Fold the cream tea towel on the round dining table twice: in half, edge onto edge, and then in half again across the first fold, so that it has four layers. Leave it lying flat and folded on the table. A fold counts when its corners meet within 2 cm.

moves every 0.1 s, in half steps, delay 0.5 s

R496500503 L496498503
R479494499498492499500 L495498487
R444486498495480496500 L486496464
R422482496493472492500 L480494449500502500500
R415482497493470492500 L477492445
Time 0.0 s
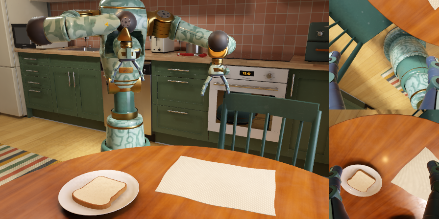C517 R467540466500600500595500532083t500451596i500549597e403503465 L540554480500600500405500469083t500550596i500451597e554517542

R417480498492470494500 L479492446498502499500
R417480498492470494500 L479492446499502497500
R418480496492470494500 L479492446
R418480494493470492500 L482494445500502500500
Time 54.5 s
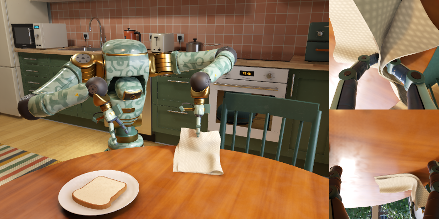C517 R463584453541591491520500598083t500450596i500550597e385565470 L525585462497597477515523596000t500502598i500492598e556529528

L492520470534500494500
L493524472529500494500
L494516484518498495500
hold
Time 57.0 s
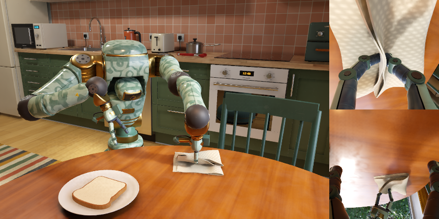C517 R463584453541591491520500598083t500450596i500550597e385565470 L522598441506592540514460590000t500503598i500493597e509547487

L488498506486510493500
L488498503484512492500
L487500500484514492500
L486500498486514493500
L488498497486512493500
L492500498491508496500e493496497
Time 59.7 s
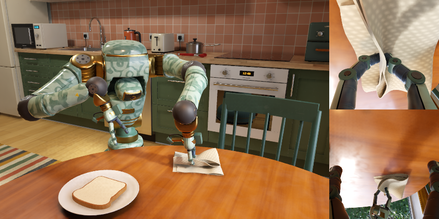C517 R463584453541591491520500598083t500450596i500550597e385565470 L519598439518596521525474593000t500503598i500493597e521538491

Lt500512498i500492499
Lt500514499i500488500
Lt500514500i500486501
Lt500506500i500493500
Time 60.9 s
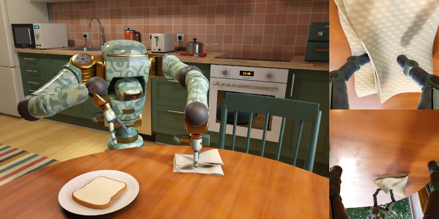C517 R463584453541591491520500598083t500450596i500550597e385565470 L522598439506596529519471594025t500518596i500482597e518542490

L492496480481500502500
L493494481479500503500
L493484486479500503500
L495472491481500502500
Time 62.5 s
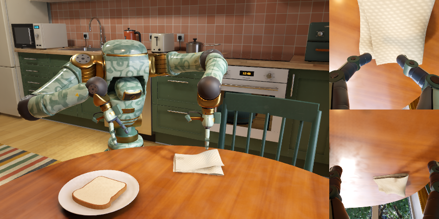C517 R463584453541591491520500598083t500450596i500550597e385565470 L530585442500600500515500599025t500518596i500482597e538529503

hold
L496498503
L495500502497500501500
L491506500486500502500e503502504
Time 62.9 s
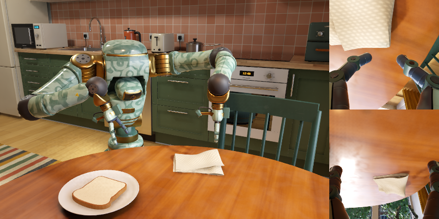C517 R463584453541591491520500598083t500450596i500550597e385565470 L539585454500600500515500599025t500518596i500482597e549528515

L488516497474500503500
L489524495471500504500
L494530495476500504500
L496528494
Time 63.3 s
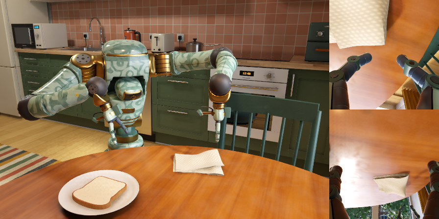C517 R463584453541591491520500598083t500450596i500550597e385565470 L539585454500600500515500599025t500518596i500482597e550528516

L497522492496500500500
L499516488
L500510487
L500508487
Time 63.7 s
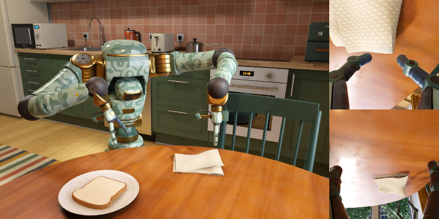C517 R463584453541591491520500598083t500450596i500550597e385565470 L538589453498599483515517597025t500518596i500482597e552529520

L501508489
L502510492
L502510492
L501510494
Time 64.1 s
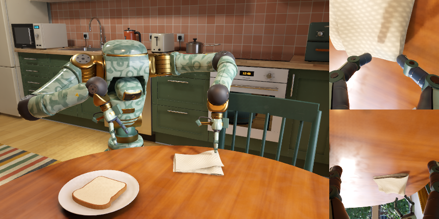C517 R463584453541591491520500598083t500450596i500550597e385565470 L538594450497598479515521597025t500518596i500482597e552532520

L502512496
L503512499
L502510501
L499510502
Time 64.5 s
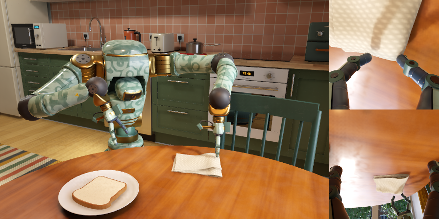C517 R463584453541591491520500598083t500450596i500550597e385565470 L539596448497598479515521597025t500518596i500482597e551534517

L499510502
hold
hold
L496486503
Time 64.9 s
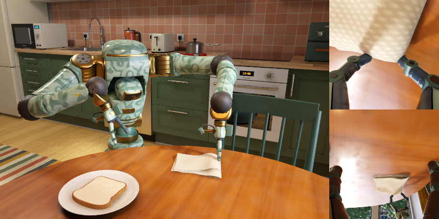C517 R463584453541591491520500598083t500450596i500550597e385565470 L540599446497598479515521597025t500518596i500482597e550536516

L496474503
L496470503
L497470505503500499500
L497466507507500499500
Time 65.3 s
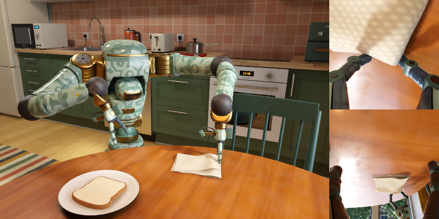C517 R463584453541591491520500598083t500450596i500550597e385565470 L540601446497598479515521597025t500518596i500482597e550537515

L495462511510500498500e491482487
L496458518512500497500
L496456522512500497500
L497470516507500499500
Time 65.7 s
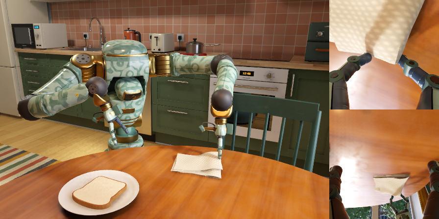C517 R463584453541591491520500598083t500450596i500550597e385565470 L540596446497598479515521597025t500518596i500482597e550535516

hold
hold
hold
hold
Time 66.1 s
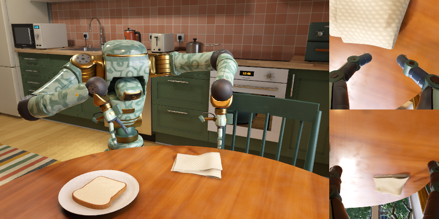C517 R463584453541591491520500598083t500450596i500550597e385565470 L540588449499599487515513598025t500518596i500482597e550530516

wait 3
R530500501499502497500t500509500i500488500 L496500503501484503500t500496500i500505500
R564502501500504496500t500510501i500492502 L498500504499470506500
R577502501500506496500t500516503i500476503 L500500504497464507500t500496500
R578502499498506495500t500502499i500498499 L499500506497462507500i500504499
R577506497498506495500i500502498 L497500505498462508500t500489496i500517493
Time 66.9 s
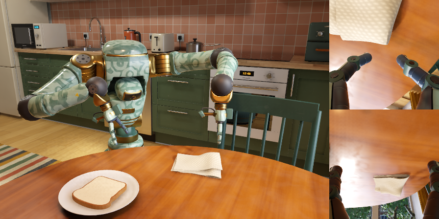C517 R463584453541591491520500598083t500450596i500550597e385565470 L540585450499599489515511598025t500518596i500482597e550529517

R576508494498508495500t500497498i500506497 L497500505498464508500t500496499i500506498
R575510491498508495500t500502500i500496499 L497500505497464507500t500489496i500514494e500502500
R573510491498506495500t500519500i500473497 L497502505497462507500t500504502i500492503
R574512489498506495500t500501500i500501500 L497500507497462507500i500492504
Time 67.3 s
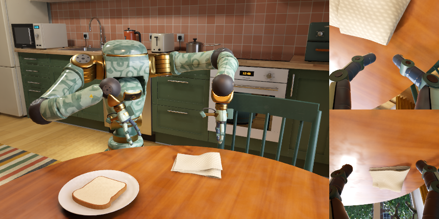C517 R476585453543590490523500597059t500464599i500534600e395567467 L540586450497599488494512599016t500514596i500487597e551529518

R572516488498506495500t500495499 L497502507498464508500
R567520485 L497502507498464508500
R559524484 L495502506498464508500
R547530485t500499500 L495502506498464508500i500499500e499500497
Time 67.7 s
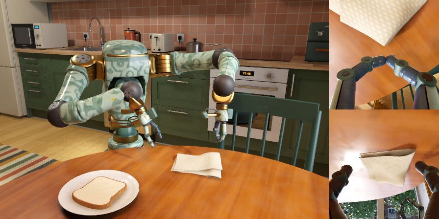C517 R493587451546588487528500596061t500463597i500534597e411569465 L540586451495599485466513593000t500506594i500498593e552529519

R535534488 L495504506498462508500
R521534492 L493504506499462506500
R512532497 L491508505501464507500
R502524501 L488508506500464509500
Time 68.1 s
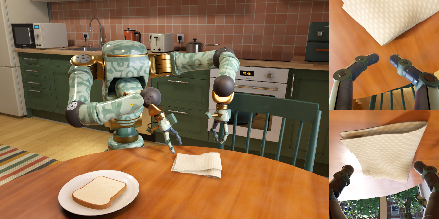C517 R508591447547587485531500595063t500462596i500536597e425569466 L540587452493598482442511580011t500511596i500490597e553529521

R497518501 L488510506500464509500
R496510503500502500500 L488510506500464509500
L488510506500466509500
L491506505500478504500
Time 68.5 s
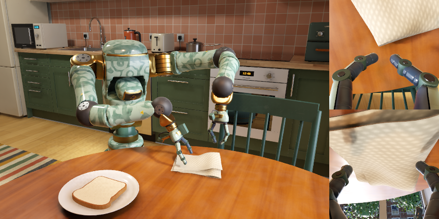C517 R516598445547587485531500595065t500462597i500537597e433569468 L540588452493598479421508561011t500511596i500489597e553529522

hold
hold
Rt500501500i500501500
L496500503
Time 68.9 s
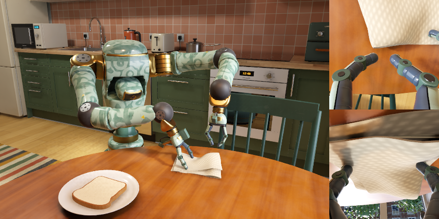C517 R516601445547587484532500595065t500461597i500538597e434571469 L538590453492597478408502538011t500511596i500489597e553529523

Ri500501499 L496508500
L496516498e495510487
L496518494e493508483
L496516489e490510480
L497510488
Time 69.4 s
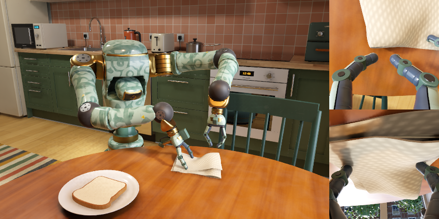C517 R516601445547587484532500595065t500461596i500538597e434571469 L537591453493597477405500532011t500511596i500489597e554530523

L497506488
L499506488
Ri500500501 L499508488
L500508491
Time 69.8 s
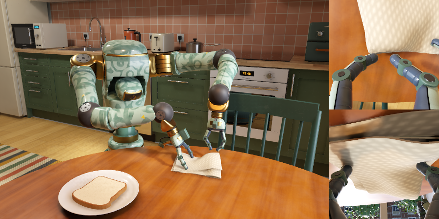C517 R516601445547587484532500595065t500461596i500538596e434571469 L537594452493597477405500532011t500511596i500489597e553530521

L500508491
Rt500502500 L502508492
L501510494
L502512496
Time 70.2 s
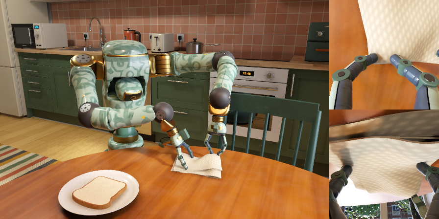C517 R516601445547587484532500595066t500461596i500538596e434571469 L537596449493597477405500532011t500511596i500489597e551532518

L503510499
L502510501
L499510502
Rt500501500
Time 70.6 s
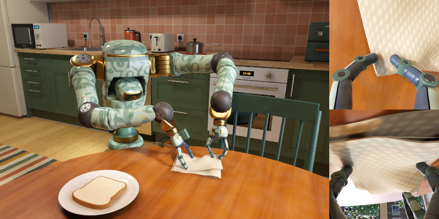C517 R516601445547587484532500595065t500462596i500538597e434571469 L538598446493597477405500532011t500511596i500489597e550533516

Lt500500501
hold
Rt500500501
hold
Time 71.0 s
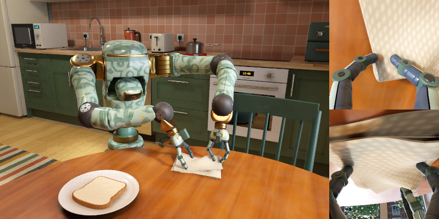C517 R516601445547587484532500595064t500462596i500538597e434571469 L539601445493597477405500532012t500512596i500489597e550535515

R497498501i500501500
R497488501 L496492503
R497476501 L495480502
R496468500497504496500 L494470504
R495470496495508496500i500499500 L494468508
R500478482494512493500t500500499 L496468514
R502486468493514492500 L496472518
R503492457491516491500 L494476526
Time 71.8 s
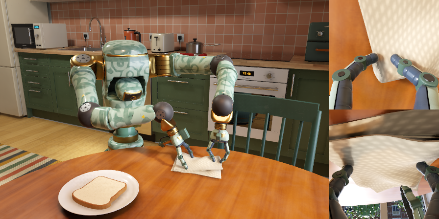C517 R516601445547587484532500595065t500462597i500538597e434571469 L539600445492597477405500532012t500512597i500489597e550535515

R504494453493516492500 L496484531e509490522
R506494450493516492500 L499494535e510494520
R508496446493516492500 L501506536e512504521
R511502445493514492500 L502516534e511510519
